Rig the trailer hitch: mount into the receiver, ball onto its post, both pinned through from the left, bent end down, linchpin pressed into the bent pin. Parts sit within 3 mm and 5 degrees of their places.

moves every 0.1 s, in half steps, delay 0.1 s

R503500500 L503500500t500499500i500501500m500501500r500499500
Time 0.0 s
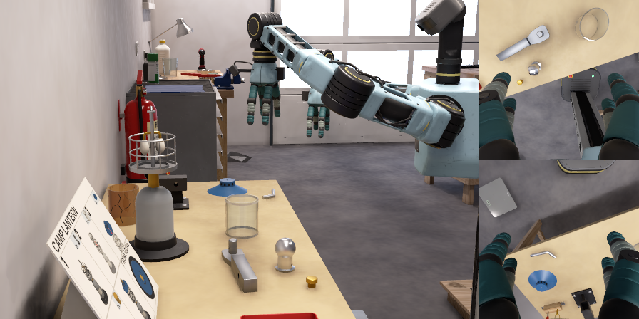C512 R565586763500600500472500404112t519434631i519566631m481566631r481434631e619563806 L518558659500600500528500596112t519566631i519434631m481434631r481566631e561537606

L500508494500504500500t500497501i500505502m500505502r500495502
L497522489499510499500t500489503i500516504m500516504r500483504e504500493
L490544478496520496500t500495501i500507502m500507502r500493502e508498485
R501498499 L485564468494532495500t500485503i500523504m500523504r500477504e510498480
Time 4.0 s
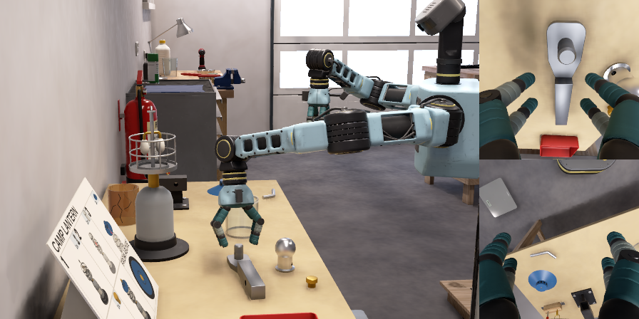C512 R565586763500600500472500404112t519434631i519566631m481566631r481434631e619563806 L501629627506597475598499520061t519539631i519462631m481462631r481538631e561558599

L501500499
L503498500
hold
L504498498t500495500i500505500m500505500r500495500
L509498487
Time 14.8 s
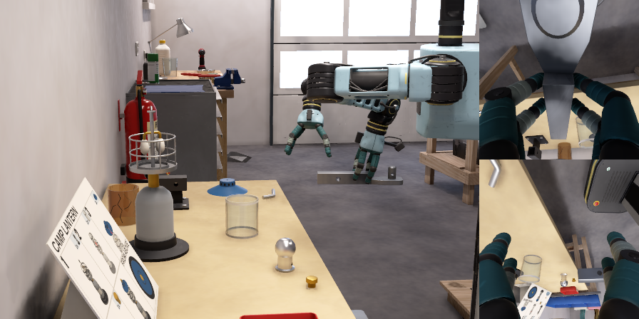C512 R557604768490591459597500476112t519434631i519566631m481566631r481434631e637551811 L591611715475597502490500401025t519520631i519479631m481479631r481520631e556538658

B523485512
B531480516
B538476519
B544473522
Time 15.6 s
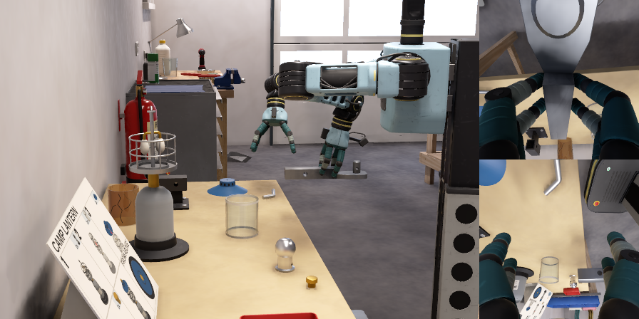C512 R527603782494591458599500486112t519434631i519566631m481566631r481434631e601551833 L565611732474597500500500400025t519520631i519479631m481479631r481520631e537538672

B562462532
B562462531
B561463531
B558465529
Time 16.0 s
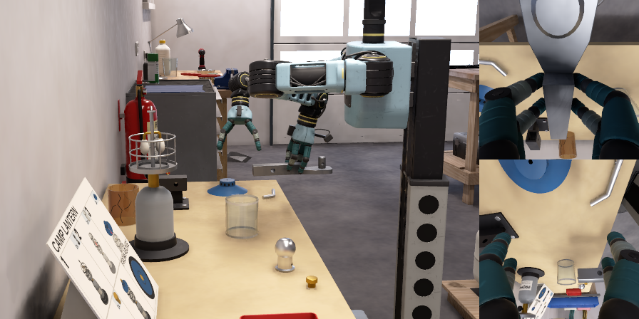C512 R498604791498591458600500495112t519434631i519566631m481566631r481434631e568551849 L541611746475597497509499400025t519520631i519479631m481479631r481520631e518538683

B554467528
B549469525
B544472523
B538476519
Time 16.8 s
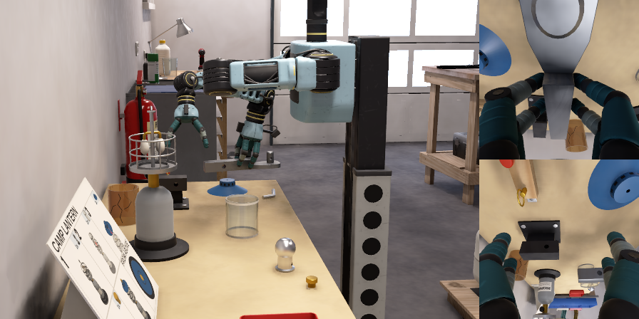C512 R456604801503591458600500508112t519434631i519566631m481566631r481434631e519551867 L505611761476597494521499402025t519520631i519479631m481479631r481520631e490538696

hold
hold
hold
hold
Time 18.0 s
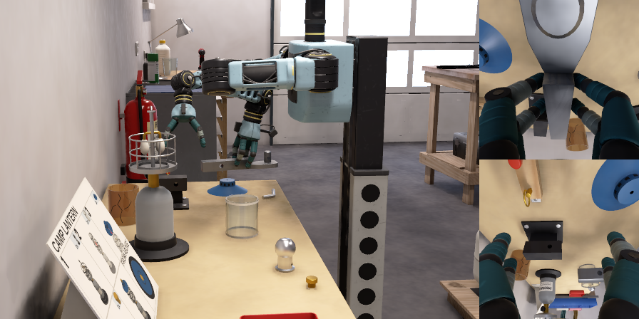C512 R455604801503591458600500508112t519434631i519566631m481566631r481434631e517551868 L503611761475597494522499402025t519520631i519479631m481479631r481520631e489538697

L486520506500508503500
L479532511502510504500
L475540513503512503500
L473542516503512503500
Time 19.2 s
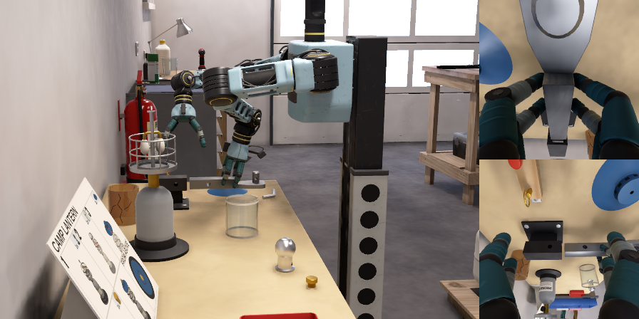C512 R455604801503591458600500508112t519434631i519566631m481566631r481434631e517551868 L494628766472596500508502400025t519520631i519479631m481479631r481520631e490544699

hold
L501488499
L499488499
L496486499
L494486500500502503500
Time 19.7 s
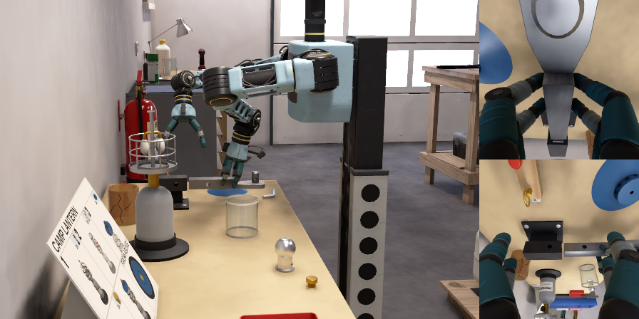C512 R455604801503591458600500508112t519434631i519566631m481566631r481434631e517551868 L493628766472596500508502400025t519520631i519479631m481479631r481520631e490544699

hold
hold
hold
hold
L501488499
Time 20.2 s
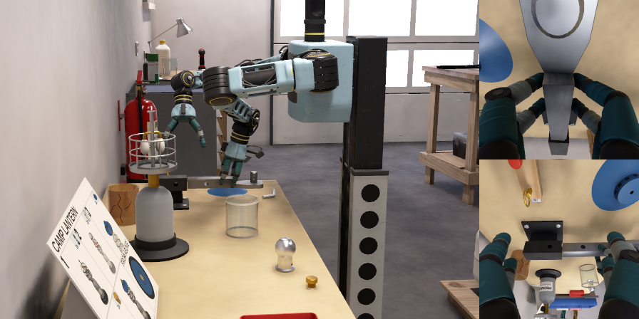C512 R455604801503591458600500508112t519434631i519566631m481566631r481434631e517551868 L492628767472596500507502400025t519520631i519479631m481479631r481520631e490544699

L499488499
L496488499
L494488497
L494488497
L494488497
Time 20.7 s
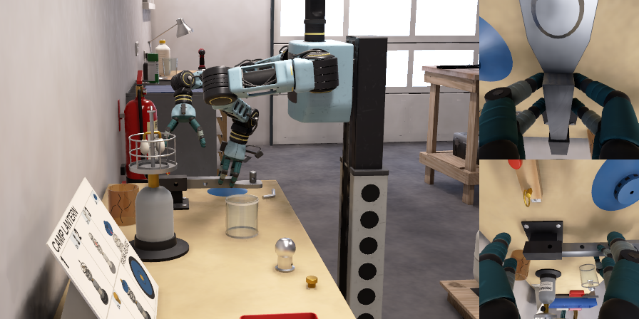C512 R455604801503591458600500508112t519434631i519566631m481566631r481434631e517551868 L491628767472596500507502400025t519520631i519479631m481479631r481520631e490544699

L497486497
hold
hold
hold
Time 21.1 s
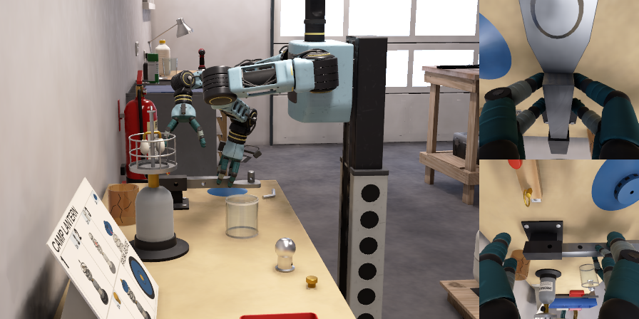C512 R455604801503591458600500508112t519434631i519566631m481566631r481434631e517551868 L490627767472596500508502400025t519520630i519479631m481479631r481520631e490543698

L499488499
L491488498
L484488497
L477488496
L473488494
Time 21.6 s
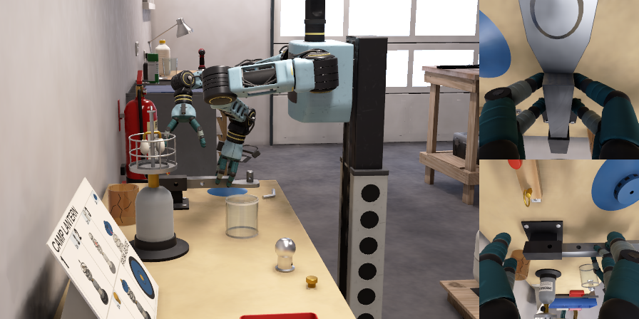C512 R455604801503591458600500508112t519434631i519566631m481566631r481434631e517551868 L488627766472596500508502400025t519520630i519479631m481479631r481520631e489543698

L470488495
L469488496
L470488497
L470488497
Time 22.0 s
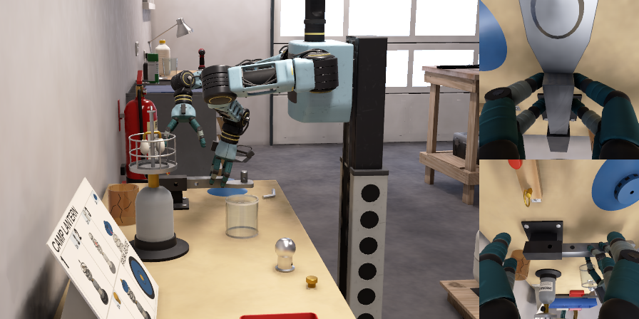C512 R455604801503591458600500508112t519434631i519566631m481566631r481434631e517551868 L484627766472596500508502400025t519520630i519479631m481479631r481520631e489543697

L471488496
L470490495
L470490495
L470490495
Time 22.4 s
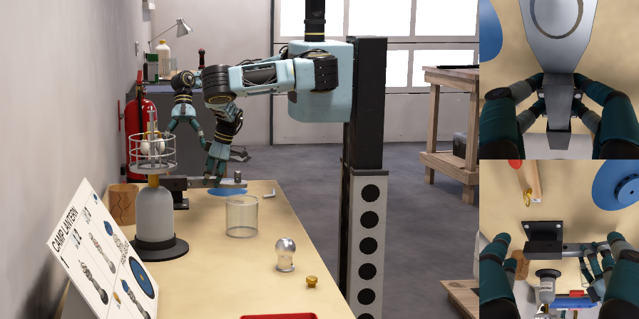C512 R455604801503591458600500508112t519434631i519566631m481566631r481434631e517551868 L478627766472596500508502400025t519520630i519479631m481479631r481520631e489542696

L471490496
L471490496
L470490495
L476490494500498500500
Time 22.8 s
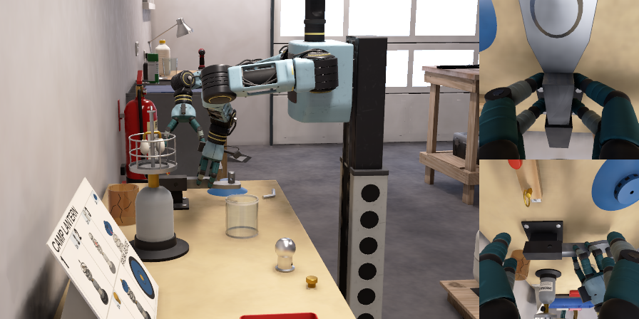C512 R455604801503591458600500508112t519434631i519566631m481566631r481434631e517551868 L473628765472596500508502400025t519520630i519479631m481479631r481520631e489542696

L478488494
hold
hold
L500490497
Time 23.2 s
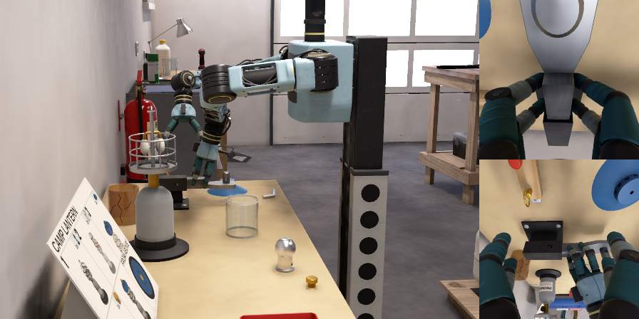C512 R455604801503591458600500508112t519434631i519566631m481566631r481434631e517551868 L469628765472596500508502400025t519520630i519479631m481479631r481520630e489542695

hold
hold
L501490499
hold
L499490499
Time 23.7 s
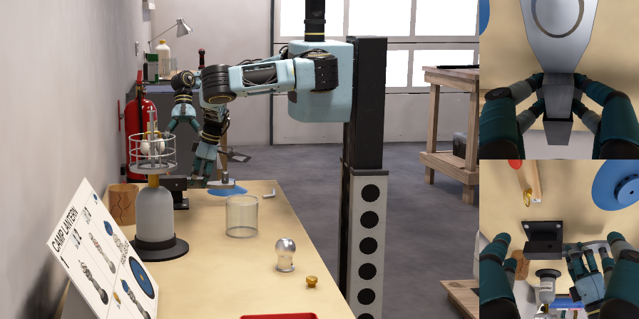C512 R455604801503591458600500508112t519434631i519566631m481566631r481434631e517551868 L469628765472596500508502400025t519520630i519479631m481479631r481520630e489542695

hold
L499488499
hold
hold
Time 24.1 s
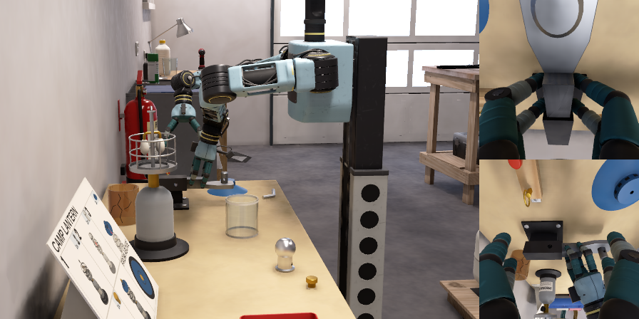C512 R455604801503591458600500508112t519434631i519566631m481566631r481434631e517551868 L468628765472596500508502400025t519520630i519479631m481479631r481520630e489542695

hold
L504490498
hold
L504500498t500478490i500532484m500532484r500469484
Lt500492497i500512496m500512496r500489496
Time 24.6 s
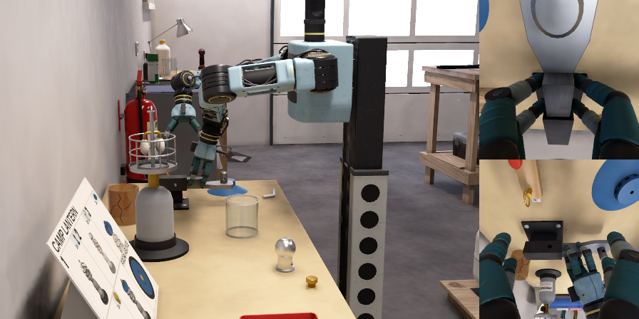C512 R455604801503591458600500508112t519434631i519566631m481566631r481434631e517551868 L468628765472596500508502400025t519520630i519479631m481479631r481520630e489542695

L504498498500500500500t500501500i500499500m500499500r500501500
Lt500503500i500497500m500497500r500503500
Lt500505500i500496500m500496500r500505500
Lt500516500i500485500m500485500r500516500
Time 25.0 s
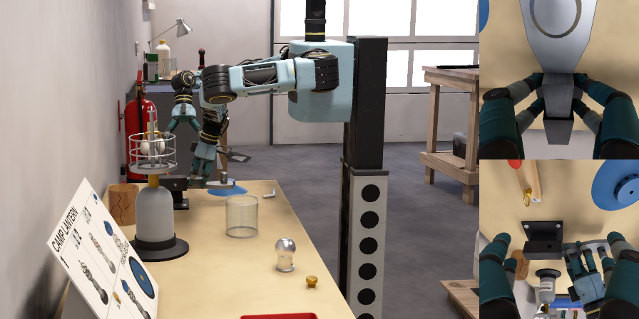C512 R455604801503591458600500508112t519434631i519566631m481566631r481434631e517551868 L468628765472596500508502400031t519523631i519476631m481476631r481523631e489542696

Li500487500m500487500
Lt500510500r500510500
Li500496500m500496500
Li500499500m500499500
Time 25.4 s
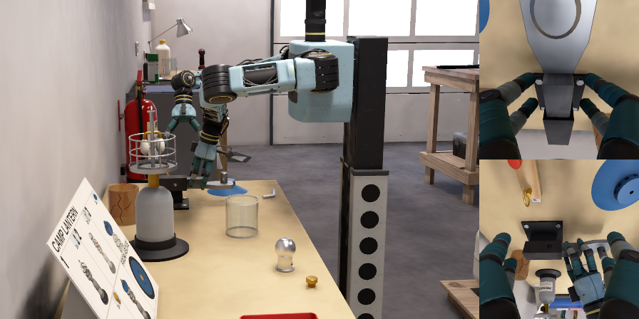C512 R455604801503591458600500508112t519434631i519566631m481566631r481434631e517551868 L468628765472596500508502400058t519537631i519463631m481463631r481536631e489542696

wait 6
L507478498
L511456497
L517432499500498500500e498470482
L518420500500494500500
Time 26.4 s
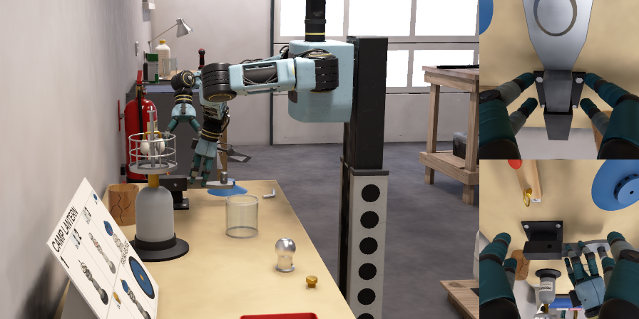C512 R455604801503591458600500508112t519434631i519566631m481566631r481434631e517551868 L469624765472596500508502400058t519537631i519463631m481463631r481536631e489541695

L518426495500484497500
L516442482498472496500
L514454467500464494500
L513464453500460494500
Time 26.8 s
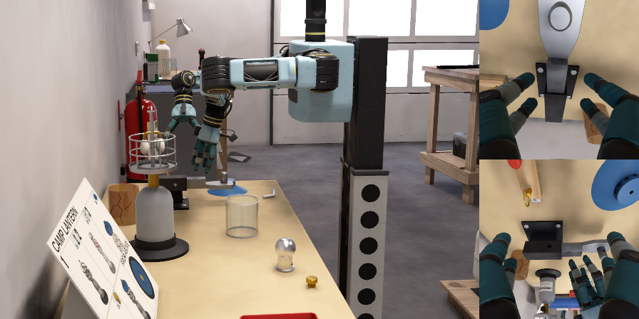C512 R455604801503591458600500508112t519434631i519566631m481566631r481434631e517551868 L471614764474596497517502402058t519537631i519463631m481463631r481536631e489536693

L512470438500458494500
L513476431500458494500
L516482425501458493500
L517486424501458493500
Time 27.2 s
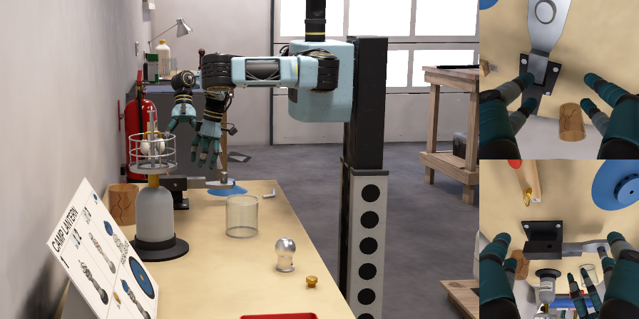C512 R455603801503591458600500508112t519434631i519566631m481566631r481434631e517551868 L473609755477597492538502408058t519537631i519463631m481463631r481536631e489534687

L516488425500456494500
L519492428500456494500
L519494428501456496500
L518496425503458497500
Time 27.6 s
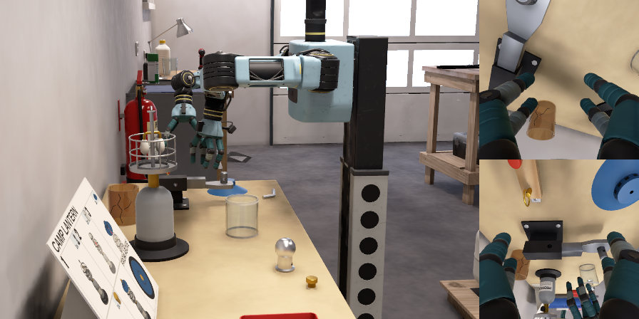C512 R455603801503591458600500508112t519434631i519566631m481566631r481434631e517551868 L475607743483598489559501419058t519537631i519463631m481463631r481536631e491532677

L518498422503458497500
L518498420503458497500
L520496418503458497500
L519496415504458498500
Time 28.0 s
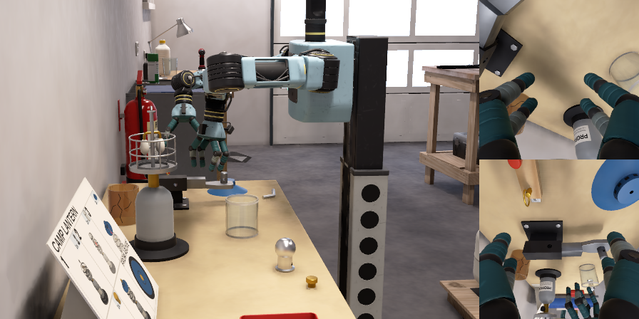C512 R455603801503591458600500508112t519434631i519566631m481566631r481434631e517551868 L478607732487598487575501434058t519537631i519463631m481463631r481536631e494532667

L519496413504458498500
L521496411504456498500
L520496408503456497500
L520496408503456497500
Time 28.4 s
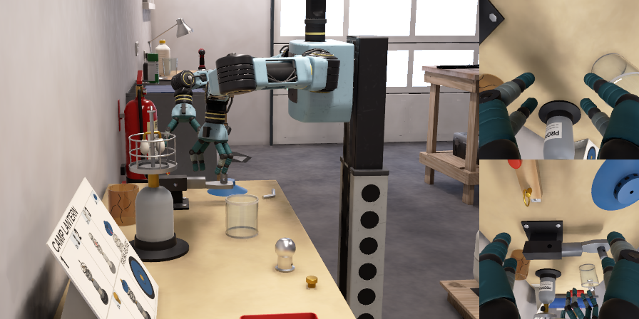C512 R455603801503591458600500508112t519434631i519566631m481566631r481434631e517551868 L481606718490599487588502453058t519537631i519463631m481463631r481536631e501532655

L522498410503458497500
L522498412503458497500
L525498412503458497500
L526496414503458497500
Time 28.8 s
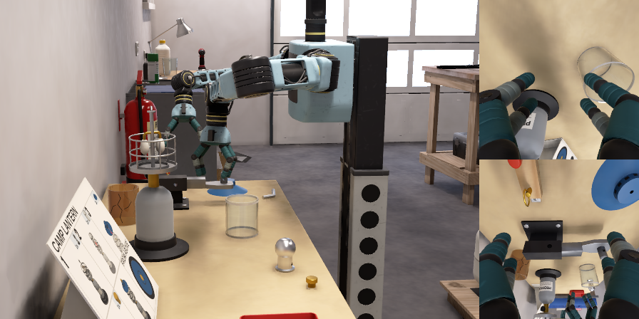C512 R455603801503591458600500508112t519434631i519566631m481566631r481434631e517551868 L484606705495599488597502474058t519537631i519463631m481463631r481536631e511533643

L529498413503458497500
L530498412504458498500
L530500412504456498500
L532500413504456498500
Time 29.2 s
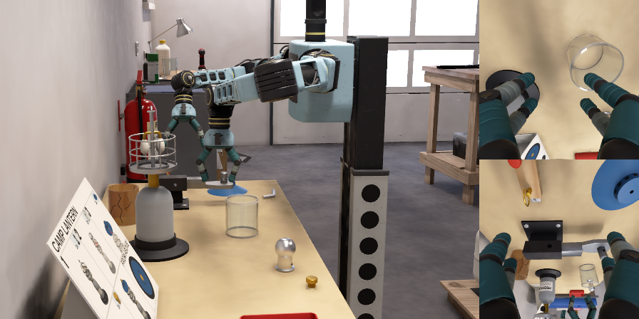C512 R455603801503591458600500508112t519434631i519566631m481566631r481434631e517551868 L488606691499599489600501496058t519537631i519463631m481463631r481536631e524534633

L533500415503456500500
L536500414503458500500
L542502414501458501500
L545504414501458501500
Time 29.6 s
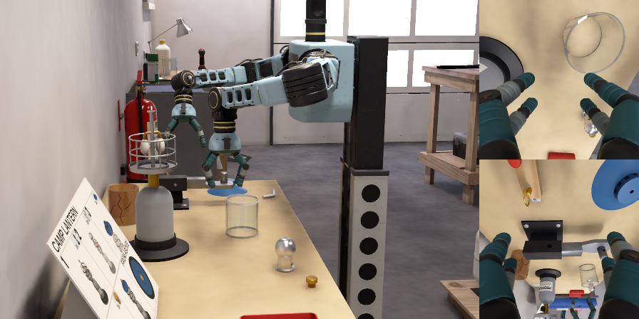C512 R455603801503591458600500508112t519434631i519566631m481566631r481434631e517551868 L493606678501600492598501520058t519537631i519463631m481463631r481536631e540535627

L550504414503458503500
L556504413503458503500
L562504413503458503500e627516511
L565504413501458501500e626518518
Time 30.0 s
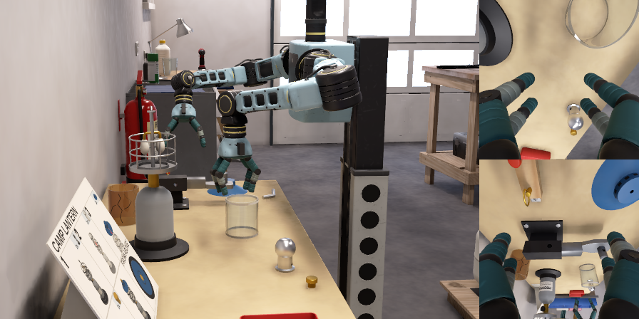C512 R455603801503591458600500508112t519434631i519566631m481566631r481434631e517551867 L500607664501600494591501541058t519537631i519463631m481463631r481536631e559537625

L565506416501458501500e619516526
L563506417501458501500e611512532
L564508420503456503500e603508538
L562508421503456503500e594506541
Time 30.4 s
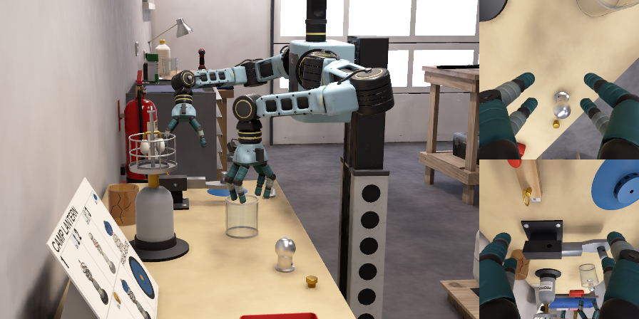C512 R455603801503591458600500508112t519434631i519566631m481566631r481434631e516551867 L510608651501600496580501560058t519537631i519463631m481463631r481536631e579539628

L562508424503456503500e585506543
L561510426501458501500e575508543
L560512430501458501500
L556516435501458501500
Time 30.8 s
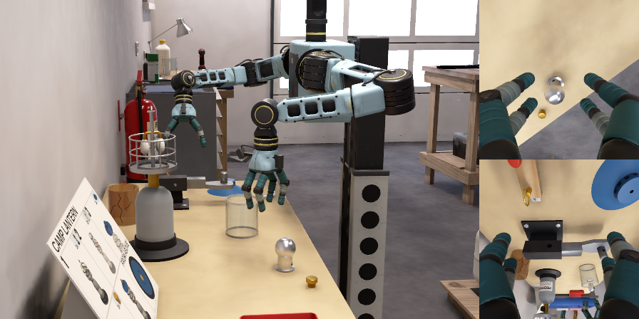C512 R455603801503591458600500508112t519434631i519566631m481566631r481434631e516551867 L519609639500600499563501577058t519537631i519463631m481463631r481536631e593540635

L552524442501460501500
L547534448501462501500
L537544458501470501500e518506516
L529550470500476500500e510508509
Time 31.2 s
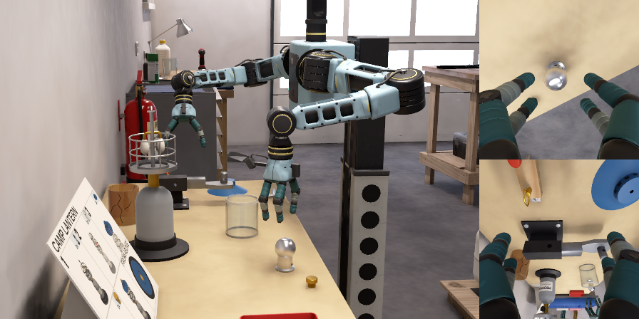C512 R455603801503591458600500508112t519434631i519566631m481566631r481434631e516551867 L527613630500600500546500589058t519537631i519463631m481463631r481536631e600541640

L519540482500486500500
hold
hold
hold
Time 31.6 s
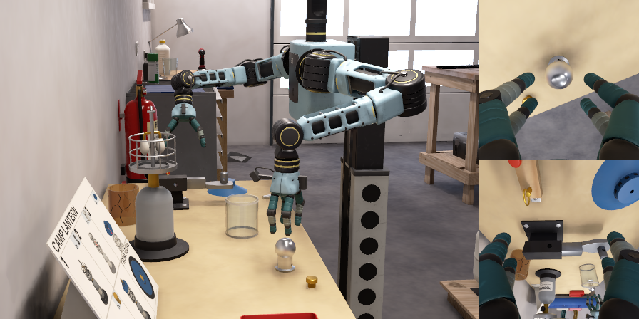C512 R455603801503591458600500508112t519434631i519566631m481566631r481434631e516551867 L530619627500600500538500592058t519537631i519463631m481463631r481536631e602542641

hold
hold
hold
hold
L500500503
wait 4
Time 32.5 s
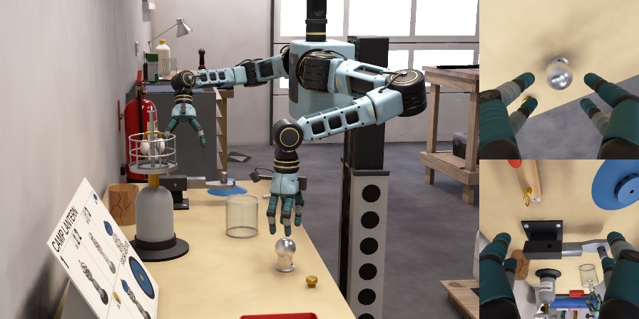C512 R455603801503591458600500508112t519434631i519566631m481566631r481434631e516551867 L529619627500600500538500592058t519537631i519463631m481463631r481536631e601542641

L504508501
L504520501
L504536501
L503548500500502500500e487510491
L504556498
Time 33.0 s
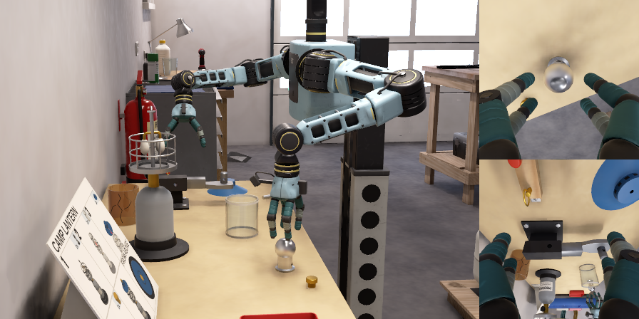C512 R455603801503591458600500508112t519434631i519566631m481566631r481434631e516551867 L530623627500600500538500592058t519537631i519463631m481463631r481536631e601542641

L504558498
L503552500
L503542500
L500526500
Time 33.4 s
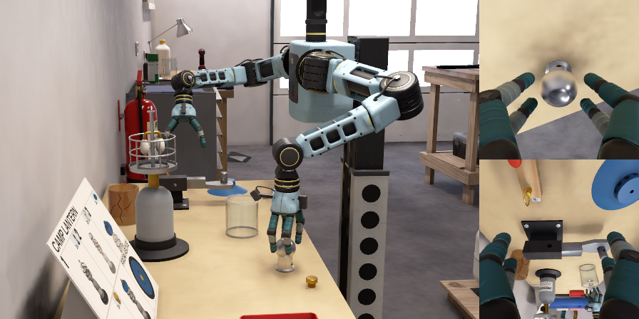C512 R455603801503591458600500508112t519434631i519566631m481566631r481434631e516551867 L530632627500600500539500592058t519537631i519463631m481463631r481536631e598543639

hold
hold
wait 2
Lt500495500i500505500m500505500r500495500
L501496501
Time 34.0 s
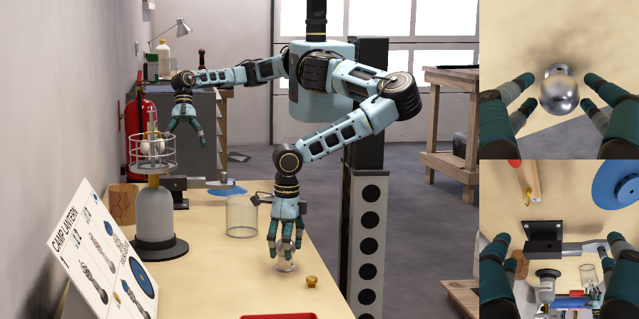C512 R455603801503591458600500508112t519434631i519566631m481566631r481434631e516551867 L530634627500600500539500592058t519537631i519463631m481463631r481536631e597543638

Lt500495500i500505500m500505500r500495500
L501496501t500495500i500505500m500505500r500495500
Lt500495500i500505500m500505500r500495500
Lt500495500i500505500m500505500r500495500
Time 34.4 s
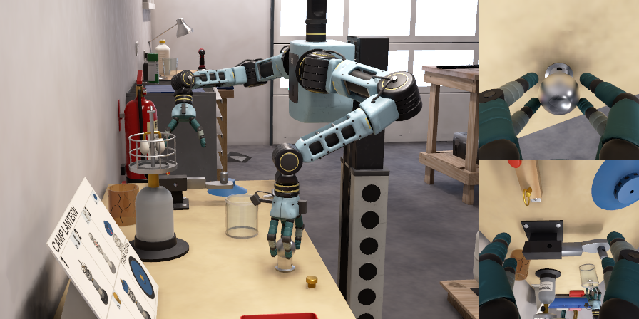C512 R455603801503591458600500508112t519434631i519566631m481566631r481434631e516551867 L530634627500600500539500592047t519531631i519468631m481468631r481531631e597543638

Lt500495500i500505500m500505500r500495500
Lt500495500i500505500m500505500r500495500
Lt500501500i500505500m500505500r500495500
Li500500499m500506500r500495500
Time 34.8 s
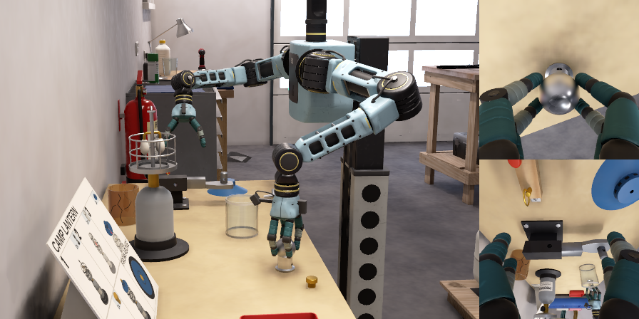C512 R455603801503591458600500508112t519434631i519566631m481566631r481434631e516551867 L530634627500600500539500592037t519526631i519473631m481474631r481526631e597543638

Lt500494499i500510498m500509498r500491498
Lt500482495i500526491m500525491r500476491
Lt500477492i500533486m500531485r500469486
hold
Lt499481493
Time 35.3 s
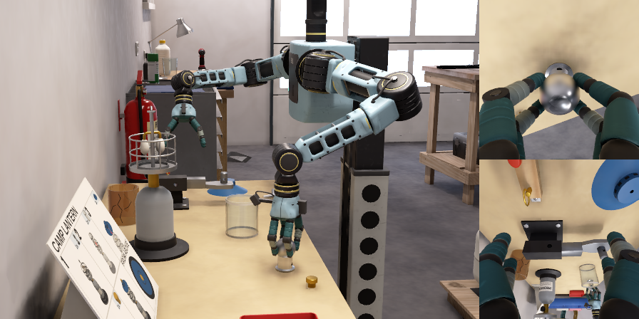C512 R455603801503591458600500508112t519434631i519566631m481566631r481434631e516551867 L530634627500600500539500592031t519523630i519476631m481478631r481522631e597543638

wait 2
L501480501e507504507
L500460503e515498511
L499430504t499480493i500532485m500531485r500469485e521496516
L496410507500502500500t499477491i500536482m500535482r500465482e524488516
L488402516500508500500t499474489i500540478m500538478r500462478e519488512
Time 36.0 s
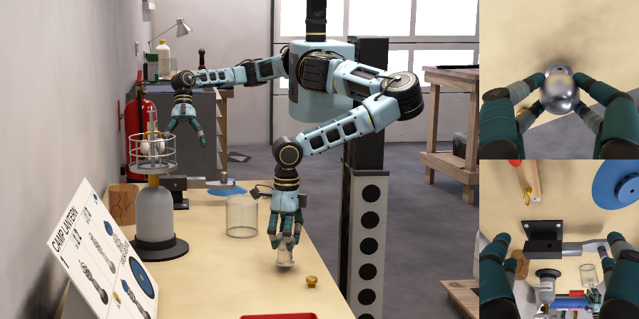C512 R455603800503591458600500508112t519434631i519566631m481566631r481434631e516551867 L529628627500600500539500592031t519523630i519476631m481478631r481522630e599543639

L482404527500514500500t499473488i500541477m500539477r500460477e507486504
L470406543499520499500e493490493
L459410560499522499500i500541476e479496484
L449418578499522499500e463498472
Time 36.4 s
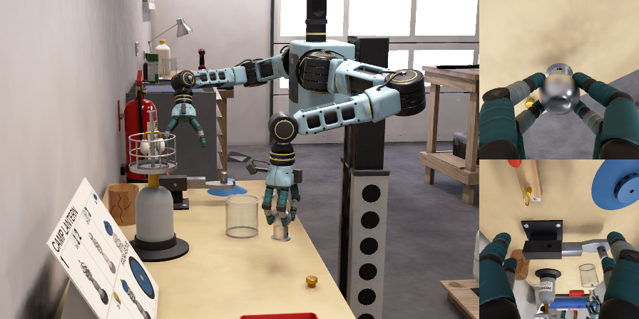C512 R455603801503591458600500508112t519434631i519566631m481566631r481434631e516551867 L526614631500600500546500589030t520523630i519477631m481479631r481522630e601541640

L444428590500522500500e448498465
L443442597500522500500e435498458
L442454598500524500500e425500455
L443466597500524500500
